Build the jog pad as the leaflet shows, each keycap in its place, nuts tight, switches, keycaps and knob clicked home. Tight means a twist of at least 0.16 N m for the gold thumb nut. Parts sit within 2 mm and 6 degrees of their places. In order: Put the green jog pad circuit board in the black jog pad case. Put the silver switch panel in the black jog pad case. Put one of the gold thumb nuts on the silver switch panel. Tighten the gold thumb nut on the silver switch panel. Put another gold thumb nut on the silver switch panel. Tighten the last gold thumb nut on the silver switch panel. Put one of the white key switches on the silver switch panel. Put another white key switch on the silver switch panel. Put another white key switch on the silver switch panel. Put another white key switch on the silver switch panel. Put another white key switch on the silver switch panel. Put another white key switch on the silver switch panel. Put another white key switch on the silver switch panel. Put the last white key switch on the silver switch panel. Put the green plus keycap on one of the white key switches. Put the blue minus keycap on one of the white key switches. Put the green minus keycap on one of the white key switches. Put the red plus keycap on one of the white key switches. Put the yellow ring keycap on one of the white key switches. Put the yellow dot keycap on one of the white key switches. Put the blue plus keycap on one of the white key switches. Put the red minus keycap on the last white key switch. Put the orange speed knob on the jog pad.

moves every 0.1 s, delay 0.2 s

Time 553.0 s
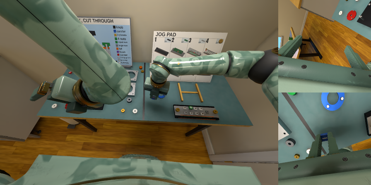C556 R524620319500600501596500472017e587544298 L440567285415553507553583518110e448477282

R553500485499494500500
R553500485500494500500
R554501485500494499500
R553501485500494499500
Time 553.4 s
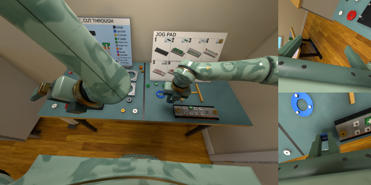C556 R546620313499600500598501481017e607541288 L440567285415553507553583518110e448477282

R552501485500494499500
R551500486500495500500e529493460
R547502487500495500500e524495462
R539504488500496499500e518496469
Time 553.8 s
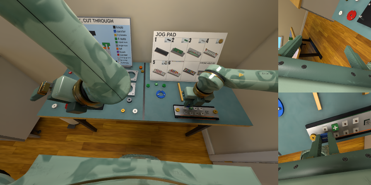C556 R568620307500600501599500490017e623539272 L440567285415553507553583518110e448477282

R522507491500498499500e509501483
R507508495
R500509496
R499508496
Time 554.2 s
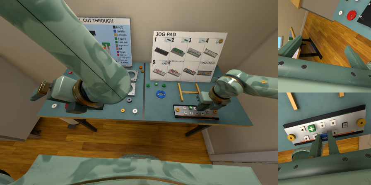C556 R581622303500600501600500494017e631537258 L440567285415553507553583518110e448477282

R499505497
R499502498
hold
hold
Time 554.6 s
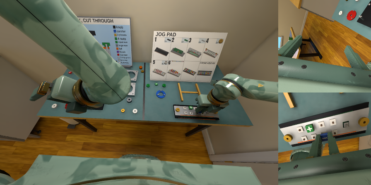C556 R581625301500600501600500494017e631539258 L440567285415553507553583518110e448476282

R499503499499499500500
R498506498
R498507498
R499506497
R500504498
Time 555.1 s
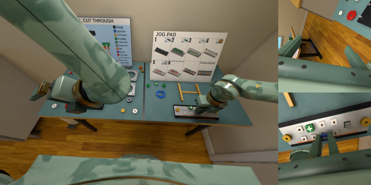C556 R581626301500600500600500495017e630539259 L440567285415553507553583518110e448476282

R500502500
R500502500
hold
hold
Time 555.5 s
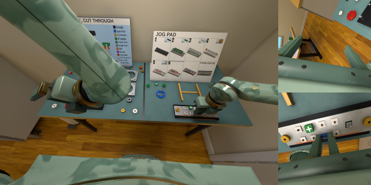C556 R580628300500600500600500495017e630540260 L440567285415553507553583518110e448476282

R500503500
R500505500
R500506500
R499507500
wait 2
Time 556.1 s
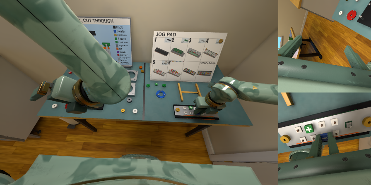C556 R580628301500600500600500495017e630540260 L440567285415553507553583518110e448477282

R500505500
R500502500
R500500500
R499498500
hold
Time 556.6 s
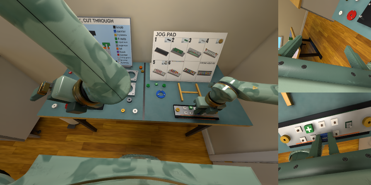C556 R581628301500600500600500495017e630540260 L440567285415553507553583518110e448477282

hold
R499498500500500500510
R499498500500500500503
hold
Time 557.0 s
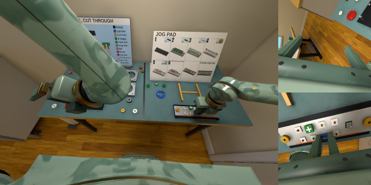C556 R580628300500600500600500495018e630540260 L440567284415553507553583518110e448476281

hold
hold
R500499499
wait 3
R500488500
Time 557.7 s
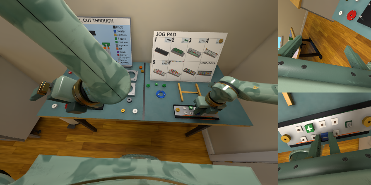C556 R580628300500600500600500495020e630540260 L440567285415553507553583518110e448476282

R498477502500502500500
R487478514500509500500
R474488528500517500500
R465495537499522500500
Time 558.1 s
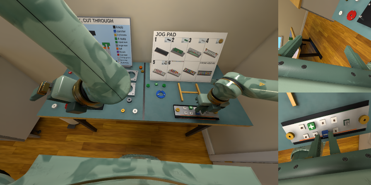C556 R579622301500600500600500492020e631538259 L440567285415553507553583518110e448476282

R462498541500524500500
R462498541500524500500e465504541
R463499540500524501500e464503537
R462499541501524501500e461506534
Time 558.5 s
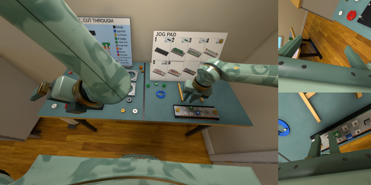C556 R565620317500600499592499461020e621539274 L440567284415553507553583518110e448476281

R463500541501524500500e460510530
R463499541501524500500
R463500541501524500500
R463500542501524500500
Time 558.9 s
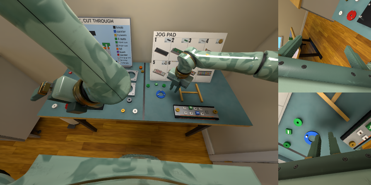C556 R549620335500600499573499432020e604542289 L440567285415553507553583518110e448477282

R464502540501523500500
R472504531501519500500
R481505522501513500500
R491504511501507500500
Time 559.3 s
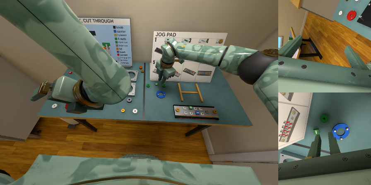C556 R534621351500600499546499411020e583546299 L440567285415553507553583518110e448477282

hold
R501500501
hold
R501501500500500500511
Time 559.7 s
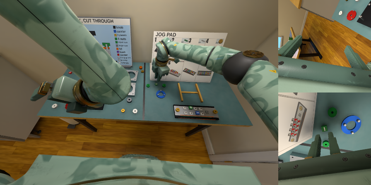C556 R530622355500600500538500407020e574548301 L440567285415553507553583518110e448477282

R501508500
R501517501501500500500
R501522500
R501521500501501500500
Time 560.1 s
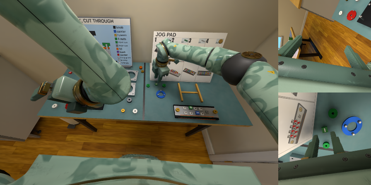C556 R531625356500600500538500407031e574549301 L440567285415553507553583518110e448477282

R501519500
R500515500
R499509500
R500502500
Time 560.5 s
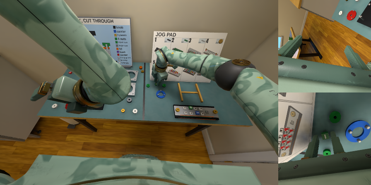C556 R531634356500600501537501407031e572554300 L440567285415553507553583518110e448477282

hold
hold
R500499500500500500469
hold
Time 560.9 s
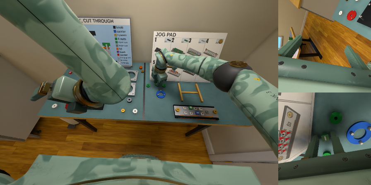C556 R531635356500600501537501407031e571556300 L440567285415553507553583518110e448477282

hold
R500500499
R500498499
R500489499
R501478498
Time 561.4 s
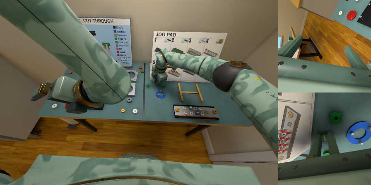C556 R531635356500600501537501407017e571556300 L440567285415553507553583518110e448477282

R508470490500503500500
R516469480499506500500
R525476469499508500500
R531485461499509500500
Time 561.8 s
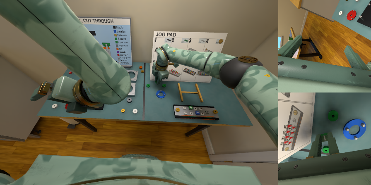C556 R532627354500600501535501406017e576551300 L440567285415553507553583518110e448477282

R534494457498509500500
R535498456498509500500
R535500456499509500500
R535501456499509500500
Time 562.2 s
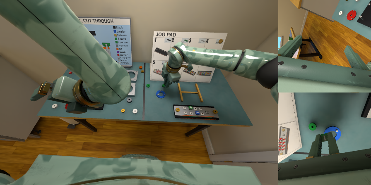C556 R544620340500600502524501403017e597546293 L440567285415553507553583518110e448477282

R534501457498509500500
R535501456498509500500
R535501456499509500500
R534502457499509500500
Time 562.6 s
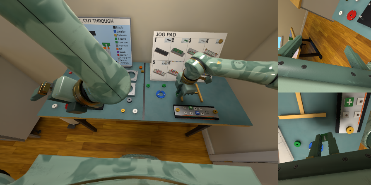C556 R558620322500600501511501401017e615545280 L440567285415553507553583518110e448477282

R531504461499508499500
R526506467499507499500
R514507480
R502508494
